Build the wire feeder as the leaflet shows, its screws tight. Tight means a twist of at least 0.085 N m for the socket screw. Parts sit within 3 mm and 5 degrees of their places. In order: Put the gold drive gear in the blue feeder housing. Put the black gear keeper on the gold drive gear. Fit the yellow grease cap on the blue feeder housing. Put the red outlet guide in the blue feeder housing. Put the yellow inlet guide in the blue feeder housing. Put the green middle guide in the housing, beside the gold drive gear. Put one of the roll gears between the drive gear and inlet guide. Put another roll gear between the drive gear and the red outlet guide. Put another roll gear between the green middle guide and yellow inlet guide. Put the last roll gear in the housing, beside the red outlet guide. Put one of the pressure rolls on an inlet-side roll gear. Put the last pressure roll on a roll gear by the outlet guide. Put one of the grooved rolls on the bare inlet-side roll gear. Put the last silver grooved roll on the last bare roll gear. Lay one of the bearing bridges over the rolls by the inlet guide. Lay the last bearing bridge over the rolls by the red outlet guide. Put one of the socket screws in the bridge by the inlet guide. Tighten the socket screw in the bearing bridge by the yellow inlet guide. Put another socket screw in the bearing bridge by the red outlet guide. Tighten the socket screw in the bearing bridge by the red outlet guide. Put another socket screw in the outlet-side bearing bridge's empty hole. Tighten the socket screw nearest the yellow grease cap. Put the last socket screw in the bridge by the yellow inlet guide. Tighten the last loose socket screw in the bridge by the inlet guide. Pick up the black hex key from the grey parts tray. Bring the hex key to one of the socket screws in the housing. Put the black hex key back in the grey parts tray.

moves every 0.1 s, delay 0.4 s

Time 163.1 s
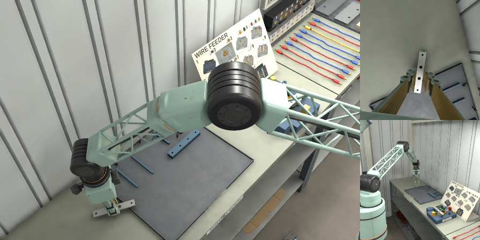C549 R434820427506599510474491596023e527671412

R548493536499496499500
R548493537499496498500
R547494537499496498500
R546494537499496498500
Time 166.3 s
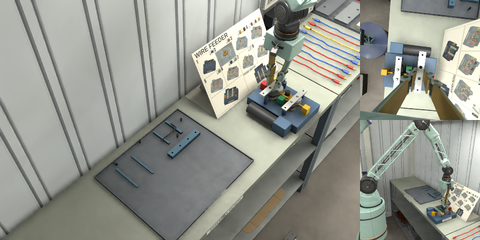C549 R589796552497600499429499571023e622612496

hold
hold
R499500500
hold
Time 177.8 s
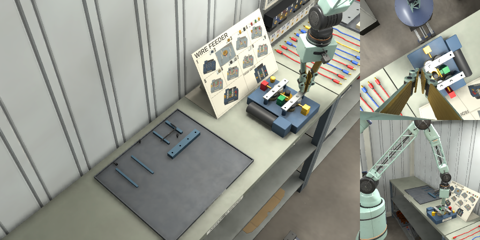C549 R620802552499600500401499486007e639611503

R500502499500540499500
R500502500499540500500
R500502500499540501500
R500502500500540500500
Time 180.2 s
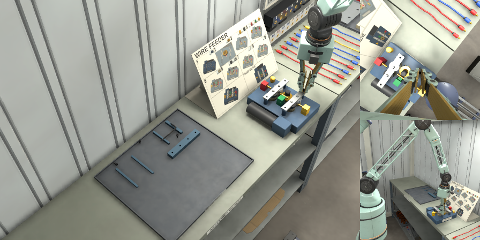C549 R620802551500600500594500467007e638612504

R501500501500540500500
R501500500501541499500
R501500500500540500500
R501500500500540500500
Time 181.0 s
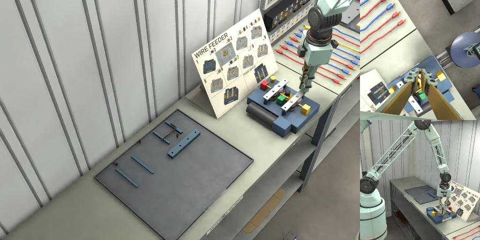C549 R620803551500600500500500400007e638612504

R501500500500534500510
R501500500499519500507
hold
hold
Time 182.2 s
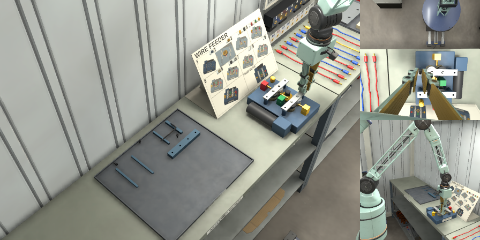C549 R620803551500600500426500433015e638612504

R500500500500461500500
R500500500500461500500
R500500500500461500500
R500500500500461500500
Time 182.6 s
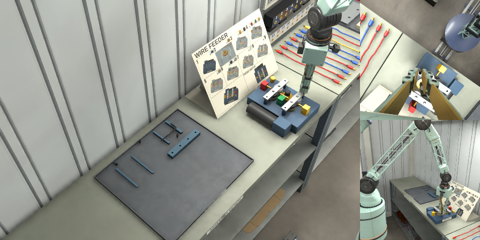C549 R620803551500600500471500404015e638612503

R500500500500461500500
R500500500500460500500
R500500500500460500500
R500500500500461500500
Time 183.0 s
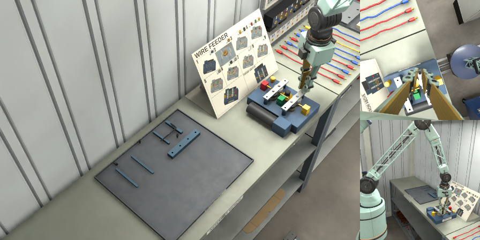C549 R620803551500600500538500408015e638612503

R500500500500461500500
R500500500500461500500
R500500500500461500500
R500500500500460500500
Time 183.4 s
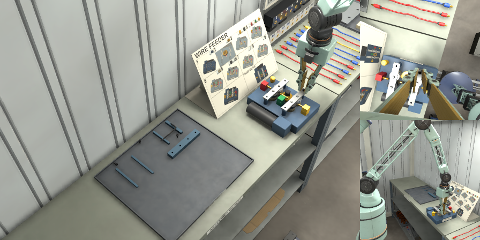C549 R620803551500600500585500447015e638612503

R500500500500460500500
R500500500500461500500
R500500500500461499500
R500500500500461499500
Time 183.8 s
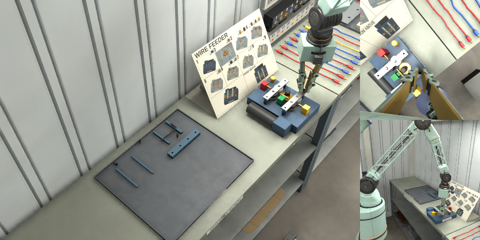C549 R620803551499600500600501504015e638612504

R500500500500461500500
R500500500500460500500
R500500500500460500500
R500500500500461500500
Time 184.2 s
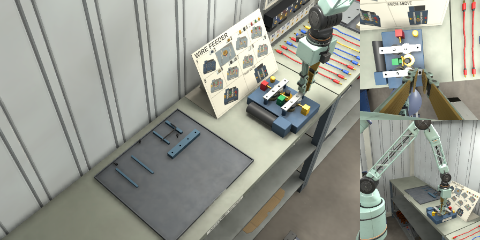C549 R620803551500600500579500561015e638612504

R500500500500461500500
R500500500500461500500
R500500500500461500500
R500500500500460500500
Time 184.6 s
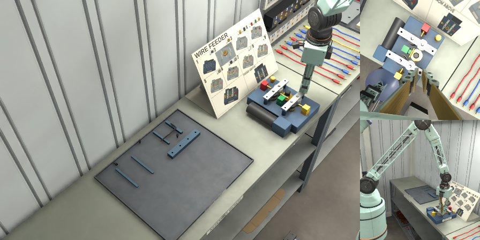C549 R620803551500600500529500596015e638612504

R500500500500460500500
R500500500500461500500
R500500500500461500500
R500500500500461500500
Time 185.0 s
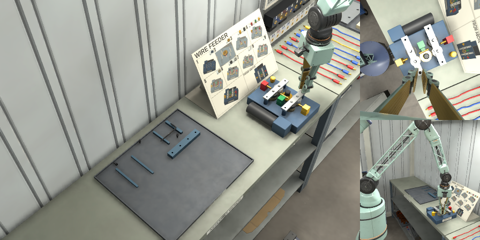C549 R620803551500600500469500595015e638612504

R500500500500461500500
R500500500500461500500
R500500500500460500500
R500500500500465500485
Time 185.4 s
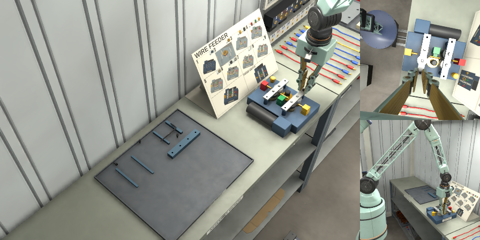C549 R620803551500600500420500560015e638612504

R500500500500481500500
hold
hold
hold
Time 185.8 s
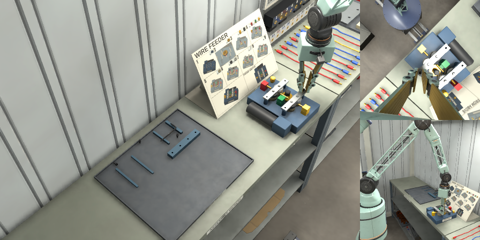C549 R620803551500600500401500511015e638612503

hold
R500500500500500500500
hold
hold
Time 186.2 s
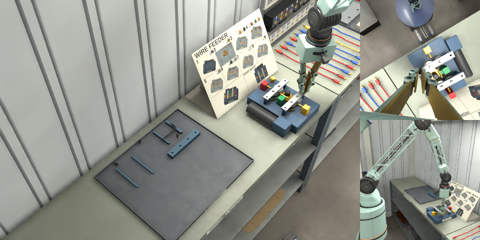C549 R620803551500600500401500486008e638612503

R500500501500517500500
R500500501500534500500
R500500501500540500500
R500500500500540500500
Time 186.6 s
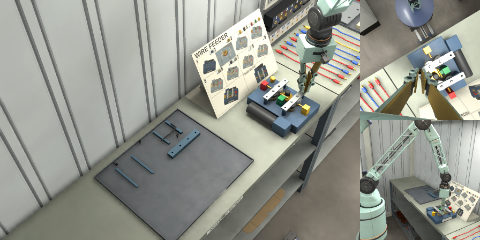C549 R620803551500600500401500486008e638612504

R500500500500539500500
R501500500500539500500
R501500501500540500500
R500499500500540500500
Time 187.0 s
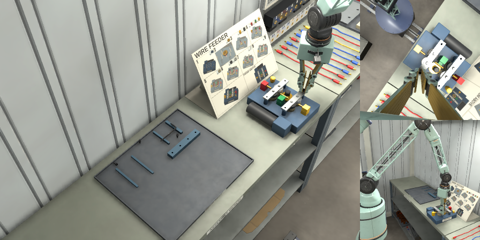C549 R620803551500600500406500534008e638612504

R500499500500539500500
R500499500500539500500
R501499500500540500500
R501499500500539499500
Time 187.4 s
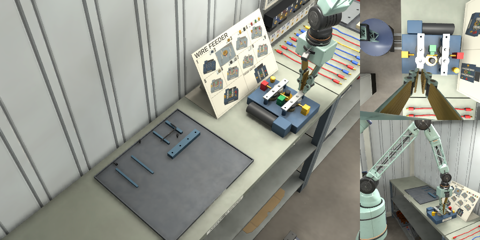C549 R620803551500600499443500582008e638612504

R501499500500539500500
R500499500500539500500
R500499500500540500500
R500499500499540499500
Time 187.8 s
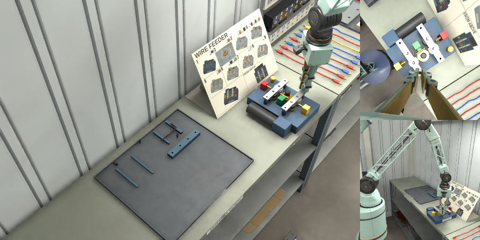C549 R620803551500600500493500600008e638612504

R501499500500539500500
R501499500500539501500
R501499500500540500500
R500499500499540499500
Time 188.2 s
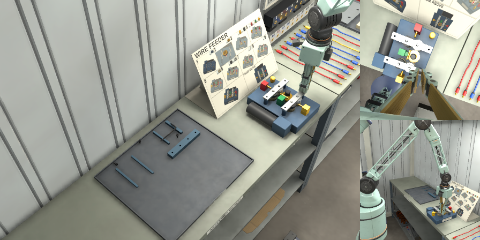C549 R620803551500600500558500582008e638612504

R500499500500539499500
R500499500501540501500
R500499500501540501500
R500499500500539500500
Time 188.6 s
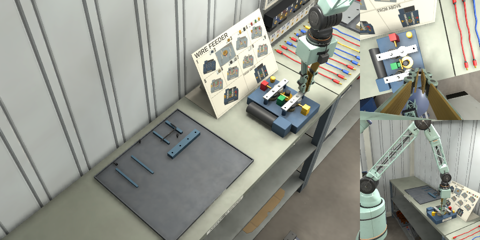C549 R620803552500600499594500533008e638612504

R500499500499539500500
R500499500500540500500
R500499500500540500500
R500499500500539500500
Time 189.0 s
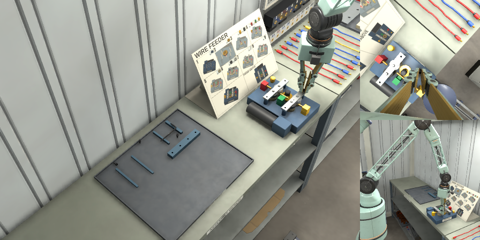C549 R620803551500600501596500473008e638612504

R500499500500539501500
R500499500500539500500
R500499500500539499500
R500499500500540500500
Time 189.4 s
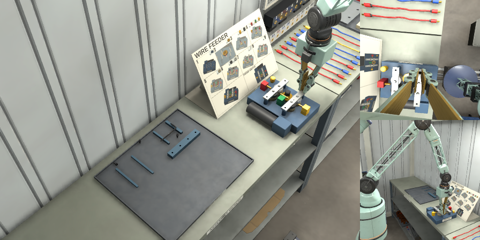C549 R620803551501600500563500422008e638612504

R500499500500540501500
R500499500500539501500
R500499500501539499500
R500499500501539499500
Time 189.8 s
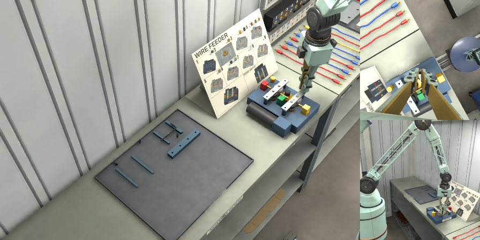C549 R620803551501600500508500400008e637612504

R500499500500540500500
R500499501499535501510
R500499501500519501506
hold
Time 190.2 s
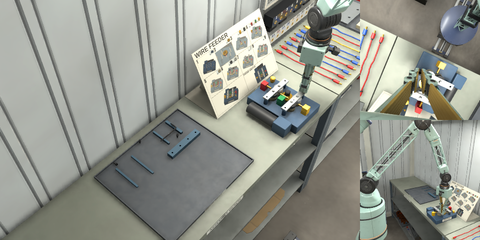C549 R620803551501600501449501414008e638612503

hold
R500500499500500500500
hold
R500500500
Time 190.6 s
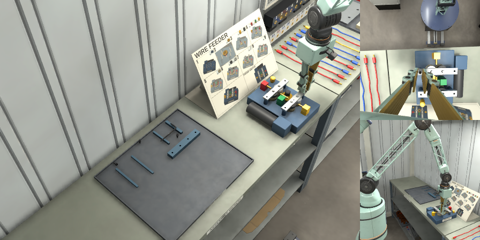C549 R620803552500600500419500441015e638612504

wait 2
R500500500500483500500
R500500500500466500500
R500500500500460500500
R500500500500460500500
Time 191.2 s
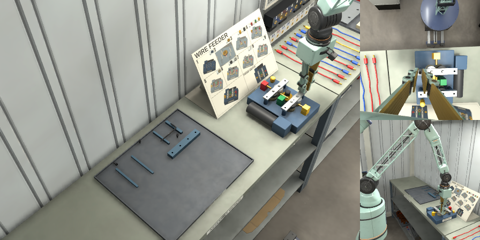C549 R620803551500600500419500441015e638612504

R500500500500461500500
R500500500500461500500
R500500500500461500500
R500500500500461500500
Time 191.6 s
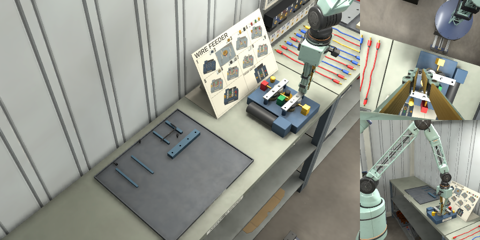C549 R620803551500600500450500414015e638612504

R500500500500460500500
R500500500500460500500
R500500500500461500500
R500500500500461500500
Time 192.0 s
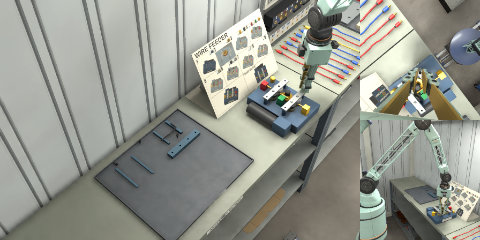C549 R620803551500600500501500400015e638612504

R500500500500461500500
R500501500500461500500
R500501500500460500500
R500500500500460500500
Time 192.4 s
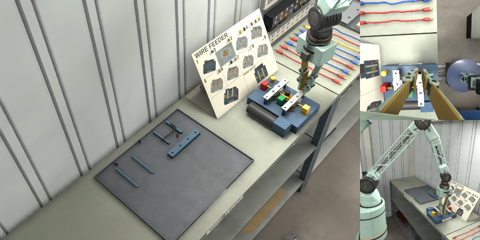C549 R620803551500600500564500423015e638612504

R500500500500461500500
R500500500500461500500
R500500500500461500500
R500500500500461500500
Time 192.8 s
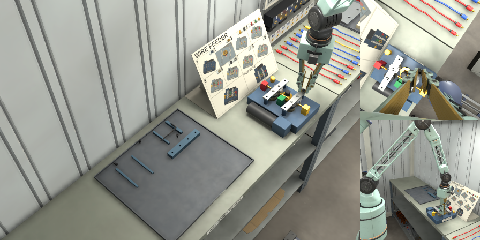C549 R620803551500600500597500474015e638612504

R500500500500460500500
R500500500500460500500
R500500500500461500500
R500500500500461500500
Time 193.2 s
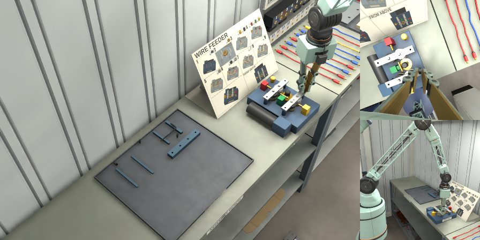C549 R620803551500600500596500527015e638612504

R500500500500461500500
R500500500500461500500
R500500500500461500500
R500500500500460500500
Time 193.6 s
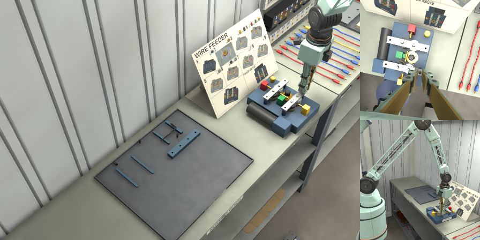C549 R620803551500600500557500582015e638612504

R500500500500460500500
R500501500500461500500
R500501500500461500500
R500500500500461500500
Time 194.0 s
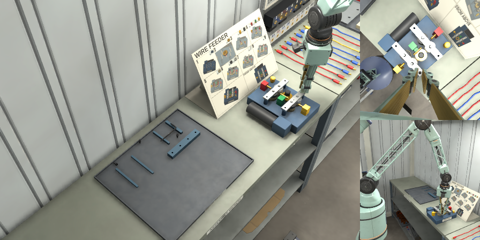C549 R620803551500600500500500600015e638612504

R500500500500461500500
R500500500500460500500
R500500500500460500500
R500500500500461500500
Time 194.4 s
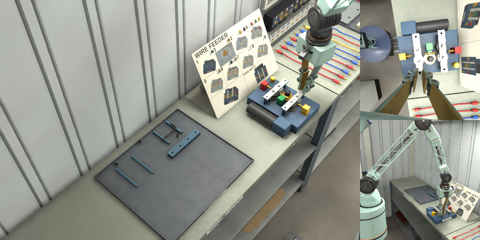C549 R620803551500600499442501581015e638612504

R500500500500461500500
R500500500500466500485
R500500500500481500500
hold
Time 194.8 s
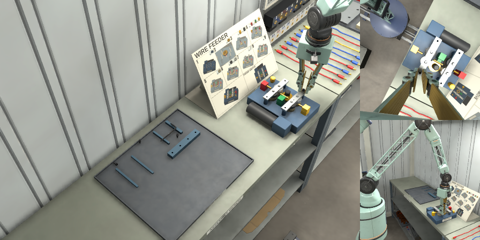C549 R620803551500600500405501533015e638612504

hold
hold
hold
hold
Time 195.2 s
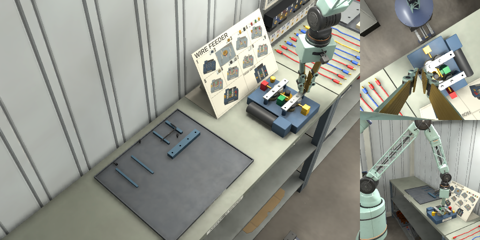C549 R620803551501600500401501486010e638612504

hold
R500500500500517500500
R500500500500534500500
R500500500501539500500
R500500500501539500500
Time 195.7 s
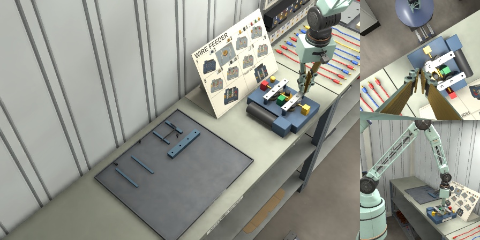C549 R620803551500600500401500486007e638612504

R500500500500539500500
R500500500499539501500
R500501500500540500500
R500501500501540499500
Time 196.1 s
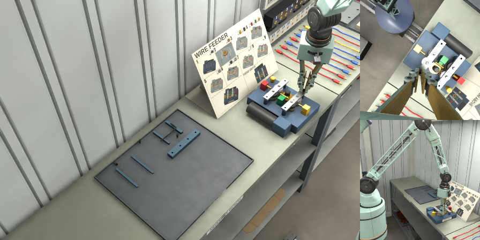C549 R620803551500600501406500534007e638612504

R500501500500539500500
R500501500499539502500
R500501500500539501500
R500501500501539498500
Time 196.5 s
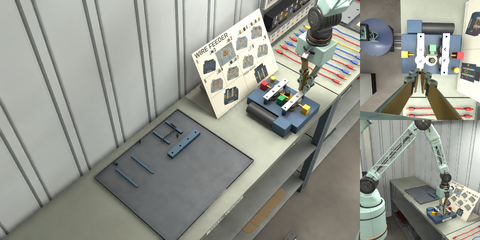C549 R620803551501600500443500582007e638612504

R500501500500539499500
R500501500499539502500
R500501500499539501500
R500501500500539498500
